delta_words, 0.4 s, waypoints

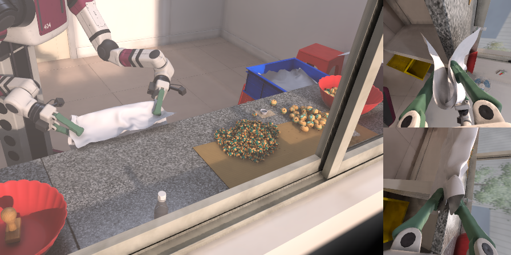R -311 673 929, 91 36 -20, 26 -88 -41, 13. L -75 675 1077, -6 41 -91, 26 -87 -41, 11. Camera 1433, 4 56 83, 100 -8 0

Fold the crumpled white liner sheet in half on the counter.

R right 1 near 2 tipnear 5 tipright 3 L right 1 near 1 tipnear 5 tipright 3 close 1
